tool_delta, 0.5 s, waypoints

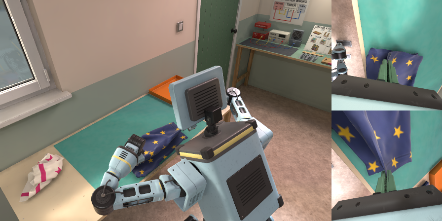R 103 1015 1202, -27 88 39, -51 -47 72, 3. L -195 994 882, -16 96 23, -55 -28 79, 2. Base. Camera 1091, -1 58 81, 100 2 0

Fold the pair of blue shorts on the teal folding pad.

R502482509497501500497 L499475517508500501498
